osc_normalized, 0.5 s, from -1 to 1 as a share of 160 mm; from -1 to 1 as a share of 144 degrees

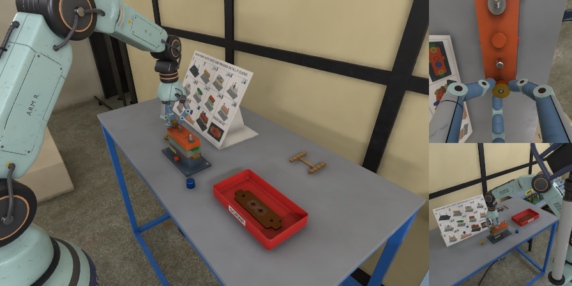R 445 331 129, -1 1 -100, -91 42 1, 23, tips 0 -18 145, 14 14 145, -21 5 145. Base. Camera 201 -495 568, 36 76 -53, 89 -45 -4

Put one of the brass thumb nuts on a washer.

[0.001, 0.002, -0.003, 0.001, -0.003, 0.085, 0.89, -0.006, -0.004, 0.002, 0.022, -0.044, -0.001, 0.022, 0.041, 0.003, 0.000, 0.000, 0.000]
